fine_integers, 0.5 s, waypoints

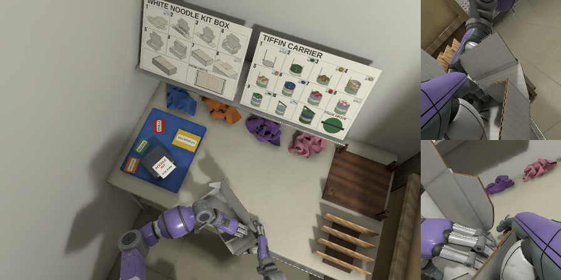R 502 24 835, -4 86 -51, 100 5 1, 96, tips 11 -29 113, 21 122 114, 4 123 115, -13 123 111. L 502 90 817, 13 -9 -99, -10 99 -10, 96, tips 14 20 118, 18 -105 122, 4 -114 121, -12 -115 117. Base. Camera 276 47 2332, 33 20 -92, 50 -86 -1
50193,2367,83451,-15427,-16254,-8897,9600,1132,-2893,11341,2122,12216,11354,383,12308,11489,-1266,12342,11088,50215,9029,81667,-1642,30121,-1471,9600,1430,1972,11828,1831,-10494,12220,381,-11367,12053,-1208,-11482,11693,0,0,0

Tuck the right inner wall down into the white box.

52708,-2709,87866,-20966,-16448,-8412,9600,1629,-2895,11249,2106,12252,11329,391,12308,11427,-1311,12360,11034,50015,8792,80148,-1594,30221,-1638,9600,1484,1952,11873,2103,-11372,11929,386,-11393,12045,-1245,-11525,11695,-11,1,0
